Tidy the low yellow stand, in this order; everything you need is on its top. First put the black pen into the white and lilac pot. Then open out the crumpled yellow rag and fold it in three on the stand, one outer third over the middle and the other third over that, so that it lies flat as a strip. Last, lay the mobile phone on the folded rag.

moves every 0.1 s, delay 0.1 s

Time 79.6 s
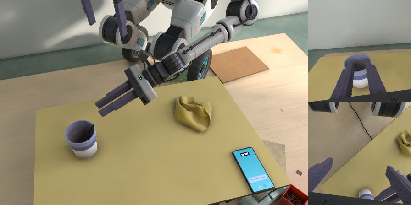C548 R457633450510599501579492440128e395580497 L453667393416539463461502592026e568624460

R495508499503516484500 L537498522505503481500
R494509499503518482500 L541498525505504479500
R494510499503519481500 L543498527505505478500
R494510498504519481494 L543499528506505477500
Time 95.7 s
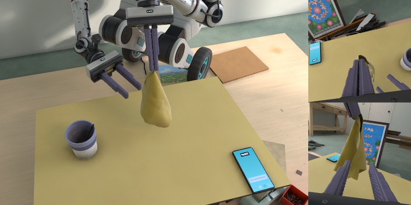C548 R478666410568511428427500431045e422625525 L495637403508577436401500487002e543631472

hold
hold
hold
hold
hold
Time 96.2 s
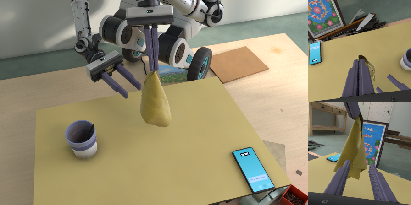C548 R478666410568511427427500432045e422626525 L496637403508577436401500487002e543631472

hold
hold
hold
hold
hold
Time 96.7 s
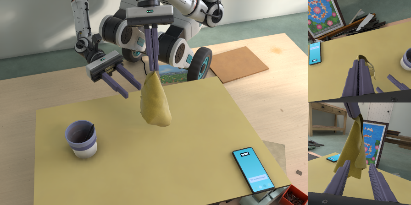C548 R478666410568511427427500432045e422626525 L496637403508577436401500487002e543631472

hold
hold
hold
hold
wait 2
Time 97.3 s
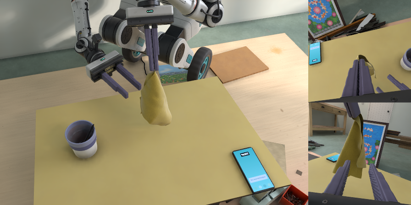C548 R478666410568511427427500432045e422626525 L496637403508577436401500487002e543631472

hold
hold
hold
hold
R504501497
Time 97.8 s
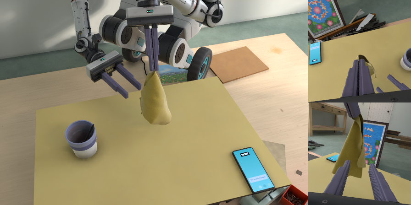C548 R478666410568511427427500432045e422626525 L496637403508577436401500487002e543631472

R508503493e506497489
R512504488e509495482
R515505486e513494479
R514504488e513494482
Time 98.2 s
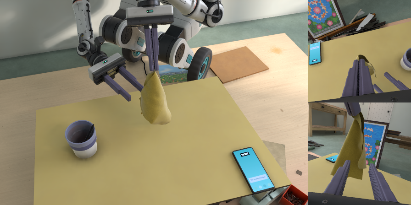C548 R481667407568511427427500432045e424624521 L495637403508577436401500487002e543631472

R509503491e510495487
R504501495e505498493
Re501500499
hold
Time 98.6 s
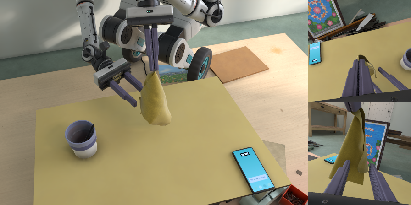C548 R486668402568511427427500432045e429622515 L495637403508577436401500487002e543631472

hold
hold
hold
hold
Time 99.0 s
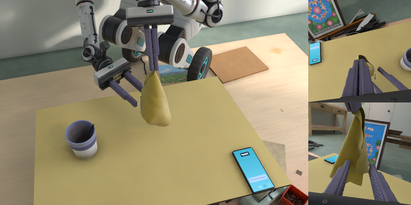C548 R486668402568511427427500432045e429622515 L495637403508577436401500487002e543631472

R500500500500500500460
R500500500500500500460
R500500500500500500460
hold
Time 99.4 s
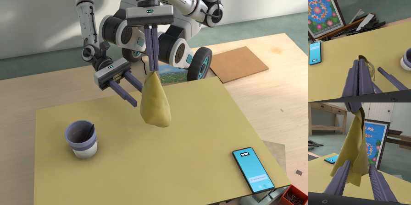C548 R486668402568511427427500432045e429622515 L495637403508577436401500487002e543631472

R500500500500500500461
hold
hold
hold
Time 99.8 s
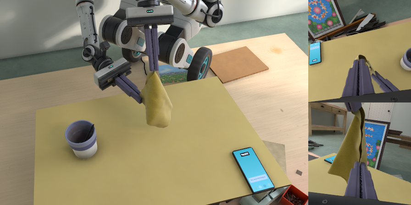C548 R486668402568511427427500432002e429622515 L495637403508577436401500487002e543631472

hold
hold
hold
hold
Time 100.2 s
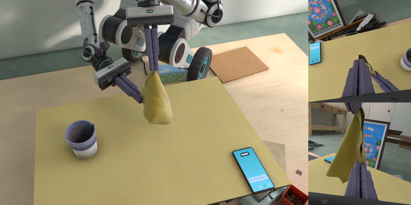C548 R486668402568511427427500432002e429622515 L495637403508577436401500487002e543631472

hold
hold
hold
hold
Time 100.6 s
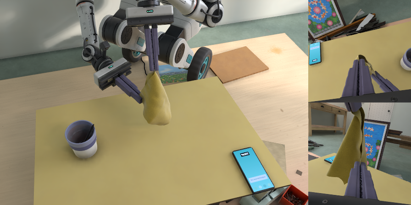C548 R486668402568511427427500432002e429622515 L495637403508577436401500487002e543631472

hold
hold
hold
hold
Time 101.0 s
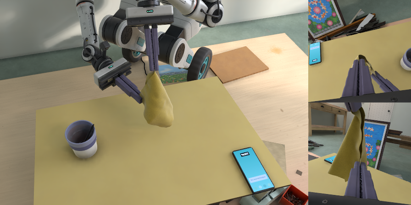C548 R486668402568511427427500432002e429622515 L495637403508577436401500487002e543631472

hold
hold
hold
hold
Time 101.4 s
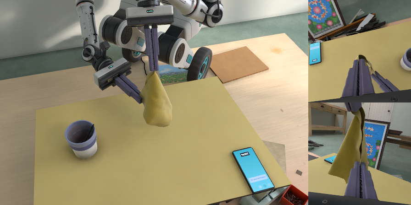C548 R486668402568511427427500432002e429622515 L495637403508577436401500487002e543631472

hold
hold
hold
hold
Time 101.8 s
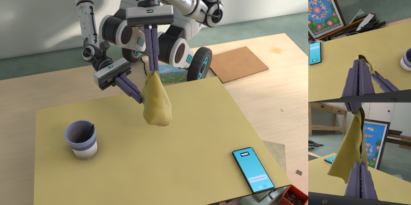C548 R486668402568511427427500432002e429622515 L495637403508577436401500487002e543631472

hold
hold
hold
hold
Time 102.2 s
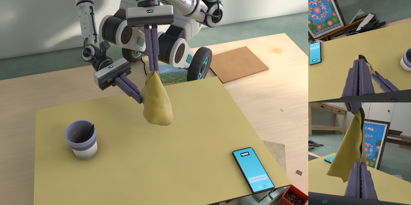C548 R486668402568511427427500432002e429622515 L495637403508577436401500487002e543631472

hold
hold
hold
hold
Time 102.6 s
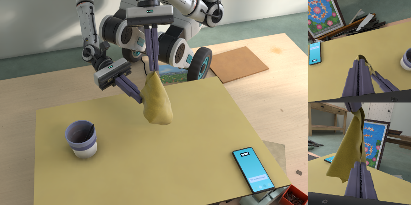C548 R486668402568511427427500432002e429622515 L495637403508577436401500487002e543631472

hold
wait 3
R499499500501499501500 L500501498501504499500
R497497500503499503500 L499502495501509497500
R493495500505498505500 L498502492502516494500
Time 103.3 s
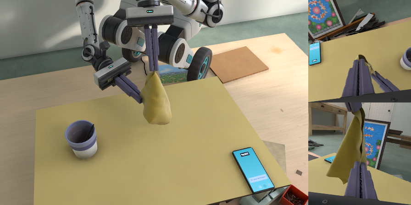C548 R486668402568512428427500431002e428622515 L495637403507577437401501490002e544631472

R491493501506497507500 L497503490503523491500
R490492501507496509500 L496504488504527490500e523493479
R490492501508496509500 L496505487504529489500
R489492501509496509500 L496505487504530489500
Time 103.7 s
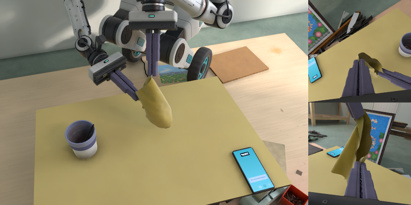C548 R482665403569525432430499429002e415617514 L494639398497579439403513522002e551629465

R489492501509496509500 L496504488504530490500
R488492501508496510500 L496504488504530490500
R489492501508496510500 L496505487504529489500
R488492500509497509500 L496505487504529489500
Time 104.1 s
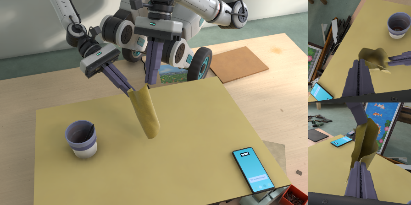C548 R477661403568543440434499425002e402601505 L492641393485584448427526564002e560624455

R489493500509498509500 L496505487504530489500
R490494501509500510500 L496506487503530489500
R489494501508503511500 L496507487503529490500
R489495501508505511500 L497509488504529490500
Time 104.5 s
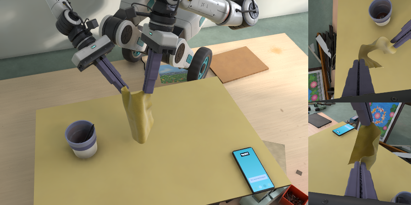C548 R472658403562560448436500423002e398580495 L490643387480590462469531590002e563616445

R488496500508505511500 L496509488504530489500
R488497500507505511500 L496508487503530489500
R488496501507506512500 L496508487503529489500
R488496501508506512500 L496509487503529489500
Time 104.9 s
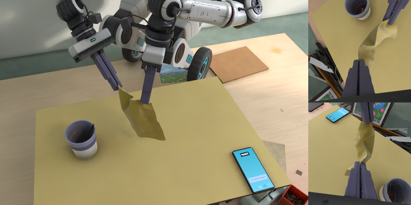C548 R467656404547574452430497428002e405558485 L489647381482595477517526595002e561608435

R488496500508506511500 L496509488503529490500
R490496500507506510500e531476493 L496508488503528490500
R491496500506505510500e523484496 L497507489503526491500
R492497500504504508500e513492498 L498505492502519493500
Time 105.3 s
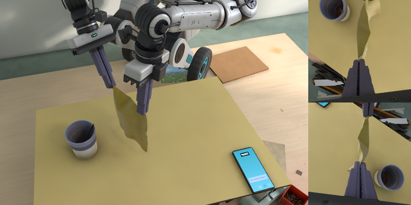C548 R462654404529586458425493435002e420542480 L487651375490599489560515579002e552600428

R495498500503503505500e508496499 L499503494501512495500
R498499500 L499501497500506498500
hold
hold
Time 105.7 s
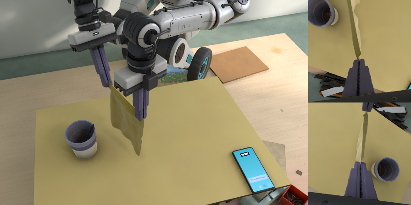C548 R459653404520590461423490437002e424540480 L486653373496600493576508565002e546596425

hold
hold
hold
hold
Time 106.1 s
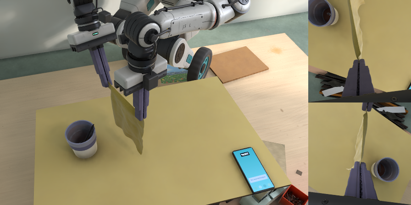C548 R459653404521590461423490437002e424540480 L486653373496600492575508565002e546597425

hold
hold
hold
hold
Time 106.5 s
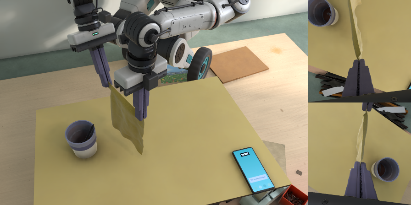C548 R459653404521590461423490437002e424540480 L486653373496600492575508565002e546597425

hold
hold
hold
hold
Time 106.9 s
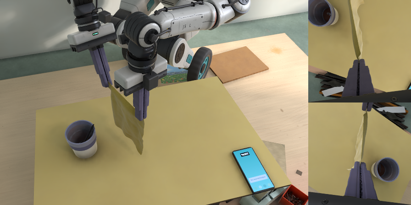C548 R459653404521590461423490437002e424540480 L486653373496600492575508565002e546597425

hold
hold
hold
hold
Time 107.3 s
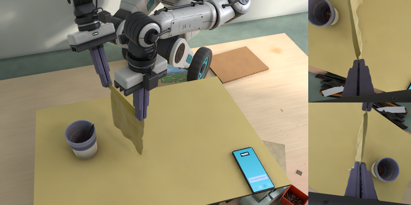C548 R459653404521590461423490437002e424540480 L486653373496600492575508565002e546597425

hold
hold
hold
hold
